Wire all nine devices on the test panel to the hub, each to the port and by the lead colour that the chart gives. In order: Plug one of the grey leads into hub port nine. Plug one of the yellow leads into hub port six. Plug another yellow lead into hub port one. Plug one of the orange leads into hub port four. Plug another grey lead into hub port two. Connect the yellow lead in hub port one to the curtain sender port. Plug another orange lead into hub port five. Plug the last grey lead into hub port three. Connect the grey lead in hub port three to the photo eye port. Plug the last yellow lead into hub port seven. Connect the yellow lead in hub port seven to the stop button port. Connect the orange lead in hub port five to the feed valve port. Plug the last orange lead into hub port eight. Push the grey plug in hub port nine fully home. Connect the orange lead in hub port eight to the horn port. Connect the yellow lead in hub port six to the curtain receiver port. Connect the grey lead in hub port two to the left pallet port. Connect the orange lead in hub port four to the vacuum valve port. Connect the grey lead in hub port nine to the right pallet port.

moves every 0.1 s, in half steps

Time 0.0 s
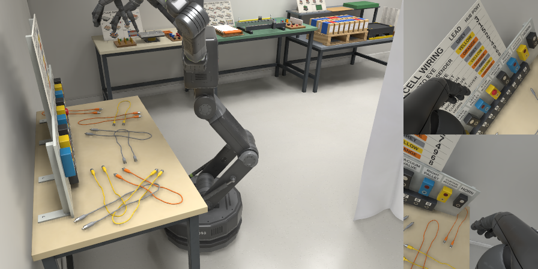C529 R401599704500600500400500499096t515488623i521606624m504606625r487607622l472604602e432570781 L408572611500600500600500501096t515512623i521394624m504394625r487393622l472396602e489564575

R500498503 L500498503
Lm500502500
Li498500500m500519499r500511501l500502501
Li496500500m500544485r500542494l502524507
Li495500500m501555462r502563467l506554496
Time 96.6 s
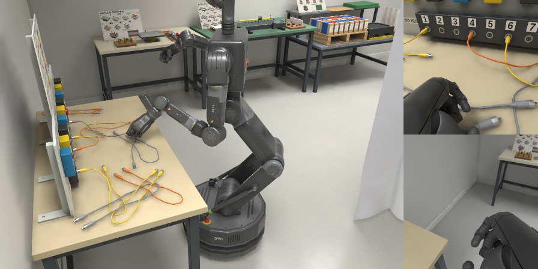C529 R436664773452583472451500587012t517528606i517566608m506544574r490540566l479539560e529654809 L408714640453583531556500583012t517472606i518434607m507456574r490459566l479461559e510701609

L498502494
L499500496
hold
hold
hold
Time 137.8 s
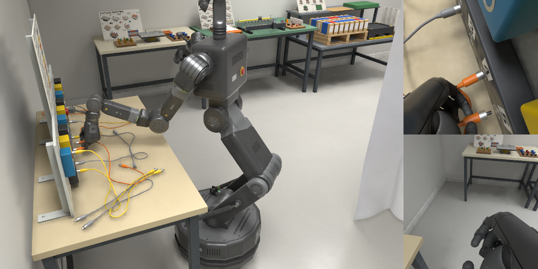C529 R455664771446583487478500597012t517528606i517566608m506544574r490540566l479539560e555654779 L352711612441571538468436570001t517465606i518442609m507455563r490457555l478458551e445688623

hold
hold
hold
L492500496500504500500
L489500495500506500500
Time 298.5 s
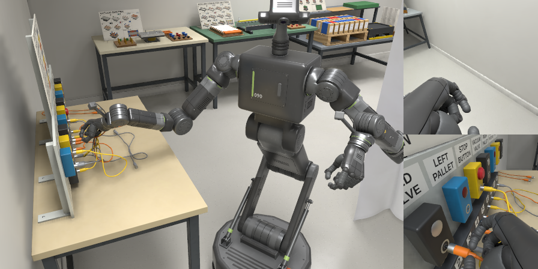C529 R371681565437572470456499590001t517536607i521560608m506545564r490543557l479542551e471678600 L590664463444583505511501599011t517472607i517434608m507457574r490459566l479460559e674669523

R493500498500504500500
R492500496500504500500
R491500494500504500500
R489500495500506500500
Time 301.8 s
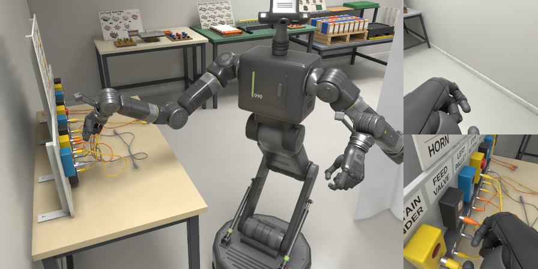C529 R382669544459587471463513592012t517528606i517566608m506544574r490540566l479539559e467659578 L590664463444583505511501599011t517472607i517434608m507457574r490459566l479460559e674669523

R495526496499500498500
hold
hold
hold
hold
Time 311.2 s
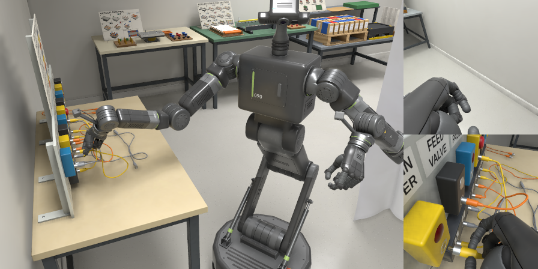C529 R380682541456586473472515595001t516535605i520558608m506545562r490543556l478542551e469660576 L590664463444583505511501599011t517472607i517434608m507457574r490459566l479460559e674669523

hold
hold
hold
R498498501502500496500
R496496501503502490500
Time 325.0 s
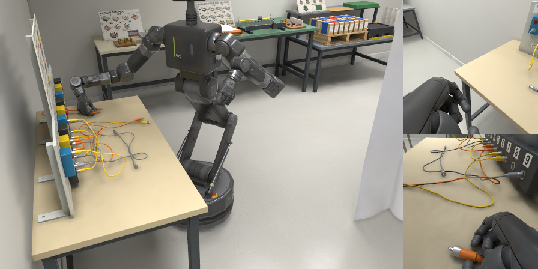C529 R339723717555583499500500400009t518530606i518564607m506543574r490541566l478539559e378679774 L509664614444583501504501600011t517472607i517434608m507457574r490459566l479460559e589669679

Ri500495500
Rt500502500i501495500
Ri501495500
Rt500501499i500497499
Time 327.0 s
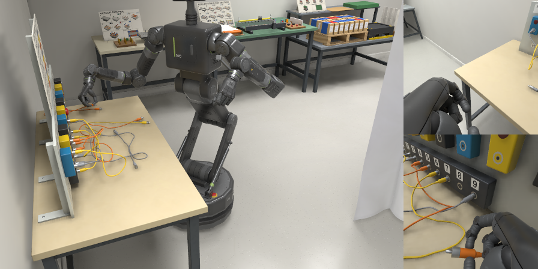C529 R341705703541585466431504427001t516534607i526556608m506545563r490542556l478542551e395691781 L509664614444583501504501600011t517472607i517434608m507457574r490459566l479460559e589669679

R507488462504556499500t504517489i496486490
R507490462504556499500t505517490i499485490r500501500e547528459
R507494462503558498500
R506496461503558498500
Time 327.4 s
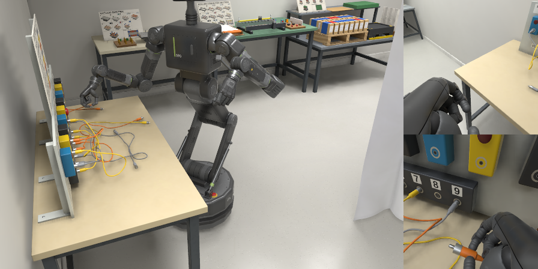C529 R342703695525585454408506461001t518534606i519557608m506545563r490543556l478542551e405696773 L509664614444583501504501600011t517472607i517434608m507457574r490459566l479460559e589669679

R506498461503558498500
R506500461503556498500e527510446
R506502461503556498500e508502460
R505504462503556498500e493498463
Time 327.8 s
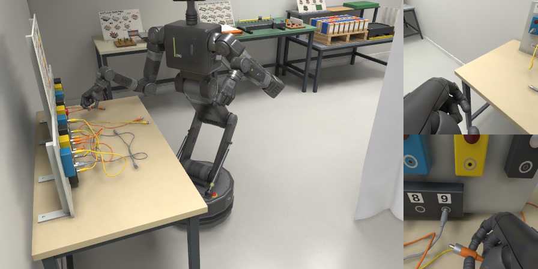C529 R343703687507586450400508501001t518534606i519557608m506545563r490543556l478542551e411699762 L509664614444583501504501600011t517472607i517434608m507457574r490459566l479460559e589669679

R503506460505558496500e487494455
R503508460504558495500e482488449
R503506460502558496500e477484445
R505508459502558496500e474480440
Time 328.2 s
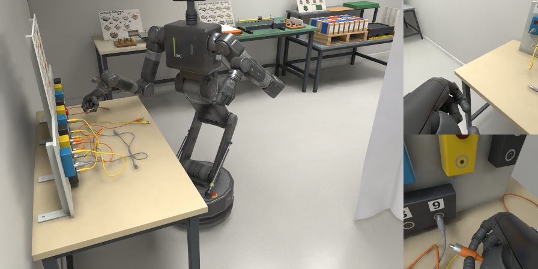C529 R343704679488587452410510541001t518534606i519557608m506545563r490543556l478542551e407697752 L509664614444583501504501600011t517472607i517434608m507457574r490459566l479460559e589669679

R502508459500558497500e476476433
R501508460500558497500e491474420
R499510461499556496500e506470409
R498510457499556496500t502515492i503486491e511464403
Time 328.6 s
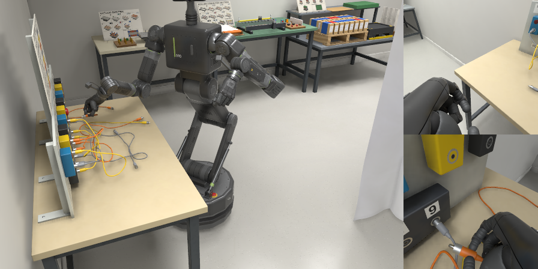C529 R343706671472588461434512574001t518534606i519557608m507545563r490543556l478542551e406692736 L509664613444583501504501600011t517472607i517434608m507457574r490459566l479460559e589669679

R495512452499556496500t501510495i502490494m500501499r500500499e507452401
R488516442499552496500i502489494
R478520437499544496500i502490494
R473520446500528497500t501512494i503488493e468428432
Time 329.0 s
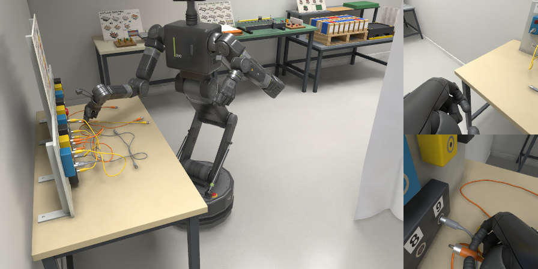C529 R341709660462588473466514593002t518534606i518557608m506546562r490543555l478542551e406679715 L509664613444583501504501600011t517472607i517434608m507457574r490459566l479460559e589669679

R468516464t501513493i503487492e465446462
R473508487t501515492i502485490e477470485
R488502497t502517491i502484489m500499501
R498500501497500500500t502516491
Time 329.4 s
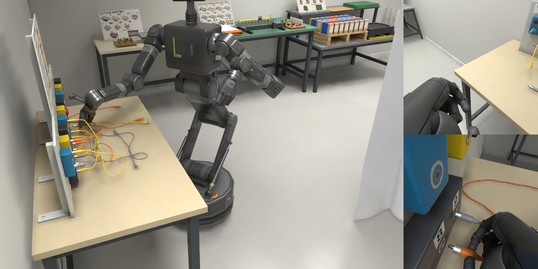C529 R336711655461589476471513595002t518534606i520557608m506545562r490543555l478542551e401671710 L509664613444583501504501600011t517472607i517434608m507457574r490459566l479460559e589669679

Rt501511495i501489493
Rt501507496i501492495m500500499
hold
hold
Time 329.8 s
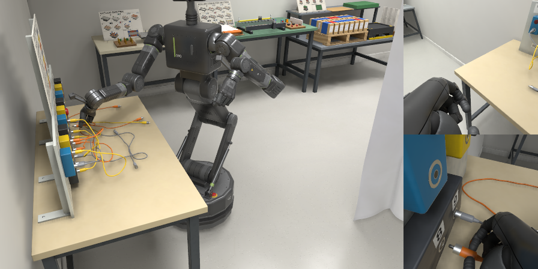C529 R337712654461589475471514595002t518534606i518557608m507545562r490543555l478542551e401671710 L509664613444583501504501600011t517472607i517434608m507457574r490459566l479460559e589669679

R498498504
R496498505
hold
R498500504
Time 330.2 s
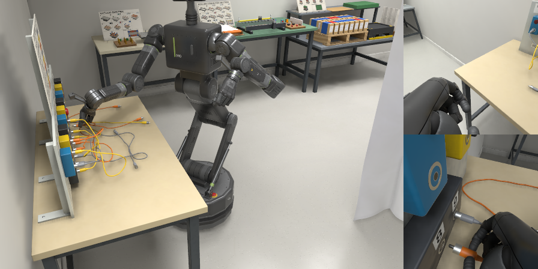C529 R336711655461589475471514595002t518534606i518557608m507545562r490543555l478542551e401672710 L509664613444583501504501600011t517472607i517434608m507457574r490459566l479460559e589669679

hold
hold
R498498501502494496500
R496496501502490493500
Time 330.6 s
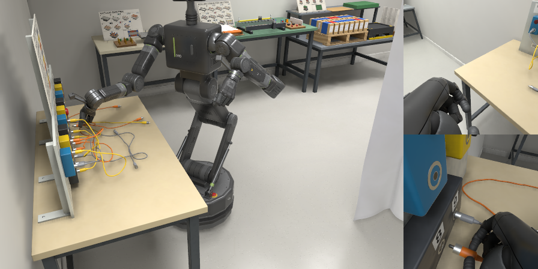C529 R336712655462589475470514594002t518534606i518557608m507545562r490543555l478542551e401672711 L509664613444583501504501600011t517472607i517434608m507457574r490459566l479460559e589669679

R494496499504488492500
R493496498502488493500
R494498499501492494500
R494498499501496494500
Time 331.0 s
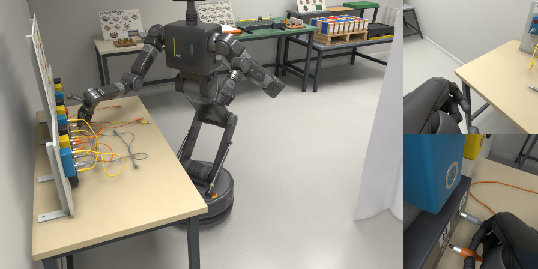C529 R335711655469591474463514592002t518534606i518557608m507545562r490543555l478542551e399671711 L509664613444583501504501600011t517472607i517434608m507457574r490459566l479460559e589669679

R496498501500498497500
hold
hold
Rt500507497m500500501
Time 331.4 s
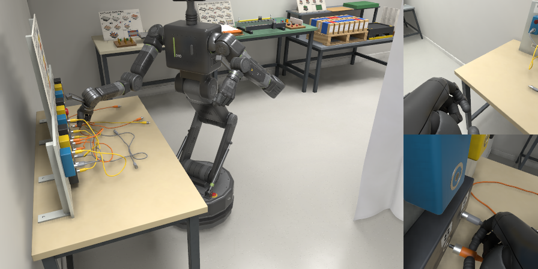C529 R335711654470592474462514592002t518534606i518557608m507545562r490543555l478542551e399671711 L509664613444583501504501600011t517472607i517434608m507457574r490459566l479460559e589669679

hold
hold
hold
hold
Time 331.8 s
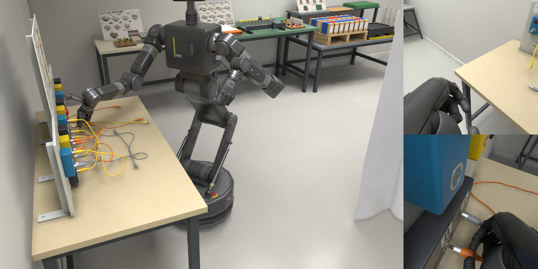C529 R335711654470592474462514592002t517534606i518557608m506545563r490543555l478542551e399671711 L509664613444583501504501600011t517472607i517434608m507457574r490459566l479460559e589669679

hold
hold
hold
hold
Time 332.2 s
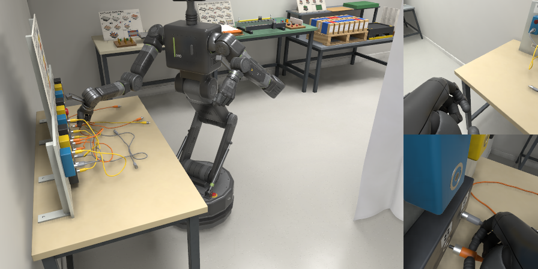C529 R335711654470592474462514592002t517534606i518557608m506545563r490543555l478542551e399671711 L509664613444583501504501600011t517472607i517434608m507457574r490459566l479460559e589669679

hold
hold
hold
hold
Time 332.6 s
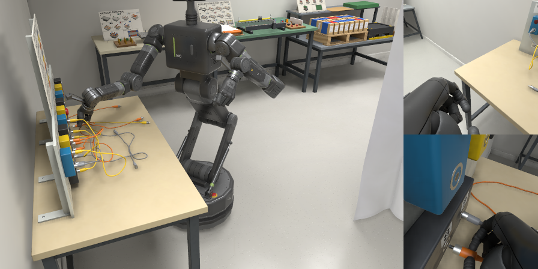C529 R335711654470592474462514592002t517534606i518557608m506545563r490543555l478542551e399671711 L509664613444583501504501600011t517472607i517434608m507457574r490459566l479460559e589669679

hold
hold
hold
hold
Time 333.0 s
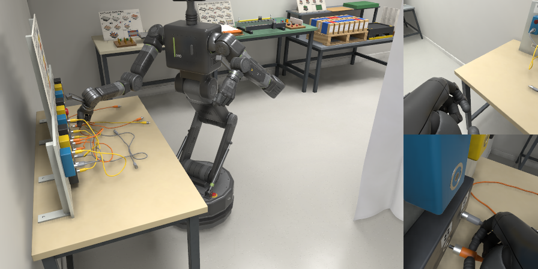C529 R335711654470592474462514592002t517534606i518557608m506545563r490543555l478542551e399671711 L509664613444583501504501600011t517472607i517434608m507457574r490459566l479460559e589669679

hold
hold
hold
hold
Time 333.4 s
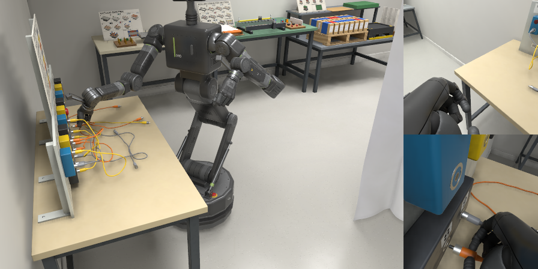C529 R335711654470592474462514592002t517534606i518557608m506545563r490543555l478542551e399671711 L509664613444583501504501600011t517472607i517434608m507457574r490459566l479460559e589669679

hold
hold
hold
hold
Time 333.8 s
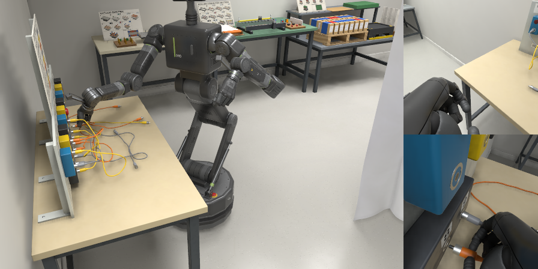C529 R335711654470592474462514592002t517534606i518557608m506545563r490543555l478542551e399671711 L509664613444583501504501600011t517472607i517434608m507457574r490459566l479460559e589669679

hold
hold
hold
hold
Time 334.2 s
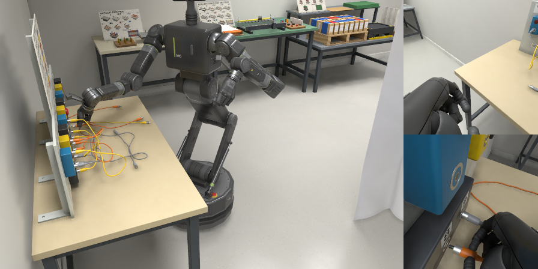C529 R335711654470592474462514592002t517534606i518557608m506545563r490543555l478542551e399671711 L509664613444583501504501600011t517472607i517434608m507457574r490459566l479460559e589669679

hold
hold
hold
hold
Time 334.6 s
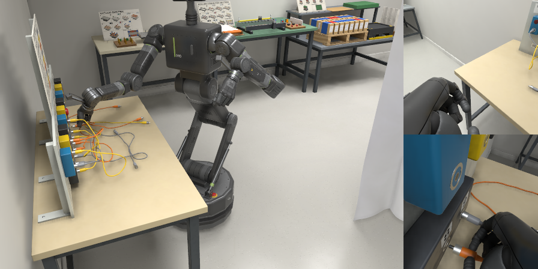C529 R335711654470592474462514592002t517534606i518557608m506545563r490543555l478542551e399671711 L509664613444583501504501600011t517472607i517434608m507457574r490459566l479460559e589669679

hold
hold
hold
hold
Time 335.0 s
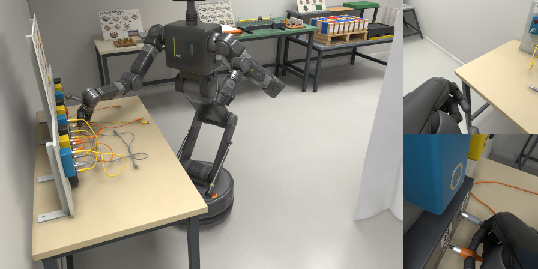C529 R335711654470592474462514592002t517534606i518557608m506545563r490543555l478542551e399671711 L509664613444583501504501600011t517472607i517434608m507457574r490459566l479460559e589669679

hold
hold
hold
hold
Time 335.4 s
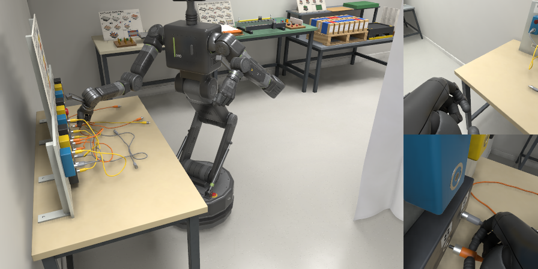C529 R335711654470592474462514592002t517534606i518557608m506545563r490543555l478542551e399671711 L509664613444583501504501600011t517472607i517434608m507457574r490459566l479460559e589669679

hold
hold
hold
Rt499507497i502491494
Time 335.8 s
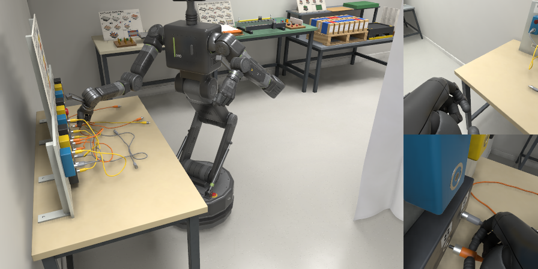C529 R335711654470592474462514592002t517534606i518557608m506545563r490543555l478542551e399671711 L509664613444583501504501600011t517472607i517434608m507457574r490459566l479460559e589669679

hold
hold
hold
hold
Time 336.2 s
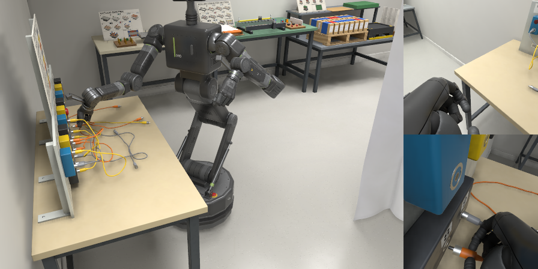C529 R335711654470592474462514592002t516534606i519557608m506545563r490543555l478542551e399671711 L509664613444583501504501600011t517472607i517434608m507457574r490459566l479460559e589669679

R498498501500502500500
R497498500498506501500
hold
R497498500500504503500
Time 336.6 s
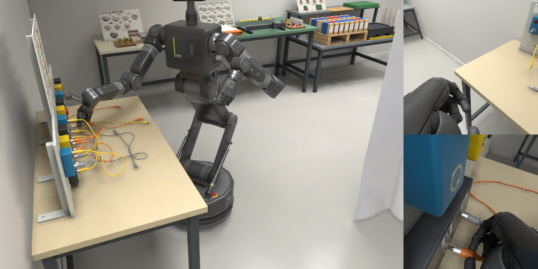C529 R335711654469591474465514592002t516534606i519557608m506545563r490543555l478542551e399670710 L509664613444583501504501600011t517472607i517434608m507457574r490459566l479460559e589669679

R496498501
R494498499
R493498500
R492498499498502501500
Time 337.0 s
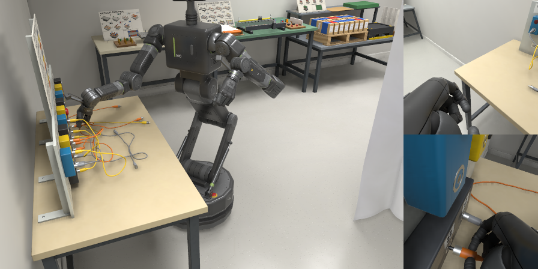C529 R334711654468591475465513593002t516534606i519557608m506545563r490543555l478542551e398669709 L509664613444583501504501600011t517472607i517434608m507457574r490459566l479460559e589669679

R492498499498504504500
R492496499496506505500t501508496
R492496499498506507500t502510495i502489493
R490498497498506507500t502511495i502487492
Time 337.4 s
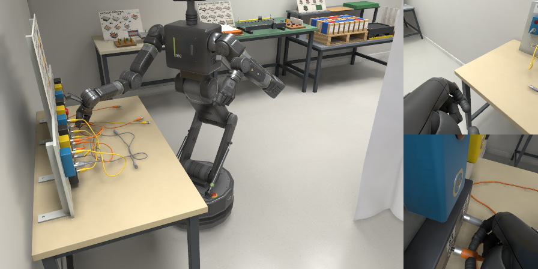C529 R333711654464590474468514594002t515534606i518557608m506545563r490543555l478542551e398668709 L509664613444583501504501600011t517472607i517434608m507457574r490459566l479460559e589669679

R490498497498504507500t503513494i503486491
R490498497496504505500t503515492i502485489
R491496494496504505500t504516491i500483488
R489498495498504504500i502483488
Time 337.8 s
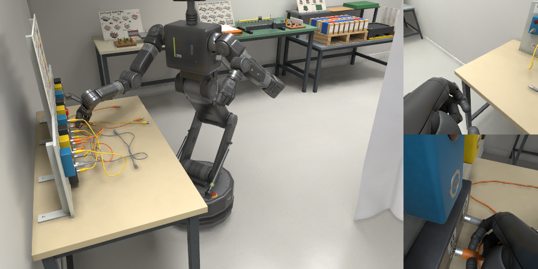C529 R332711653460588474471514595002t514534606i520558608m506545563r490543555l478542551e398667708 L509664614444583501504501600011t517472607i517434608m507457574r490459566l479460559e589669679

Rt505516492
R488496497
R488496497
R485496496
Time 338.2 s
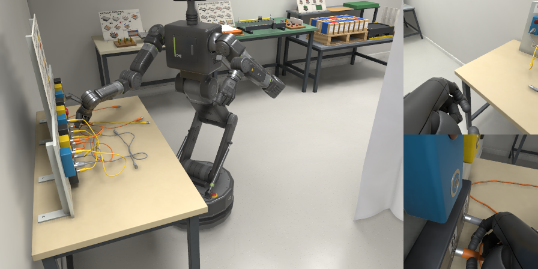C529 R332711653459587475472514595002t514535606i519558608m506545563r490543555l478542551e398666707 L509664614444583501504501600011t517472607i517434608m507457574r490459566l479460559e589669679

hold
hold
hold
Rt507516492i503483488
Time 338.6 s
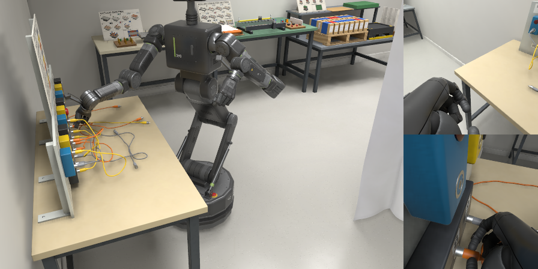C529 R331711653459587474472514595001t514535606i519558608m506545563r490543555l478542551e398666707 L509664613444583501504501600011t517472607i517434608m507457574r490459566l479460559e589669679

hold
R496498501
R500498503
R504498505
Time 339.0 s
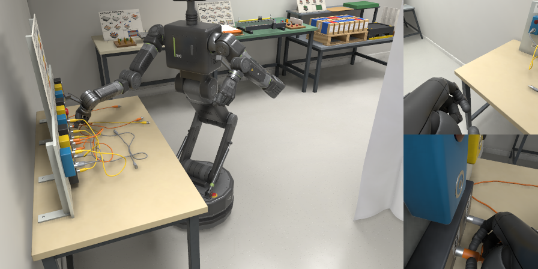C529 R331711652458587474472515595002t515534606i518557608m506545563r490543555l478542551e398666707 L509664613444583501504501600011t517472607i517434608m507457574r490459566l479460559e589669679

R504498505t505512494i503487492
Rt501504498i501495498
R500498503t499500500i500501500
Rt499499500i500502500
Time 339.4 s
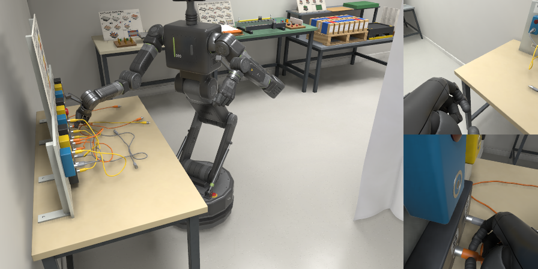C529 R331711653458587474472514595002t515534606i518558609m507545563r490543555l478542551e398667708 L509664613444583501504501600011t517472607i517434608m507457574r490459566l479460559e589669679

R500494503t499497500i500502499
R508478504t500496501i500502499
R517462510t500494500i499506500m500500502r500499501l500499501
R532448526496498501500t501496500i499506500m500499506r500497503
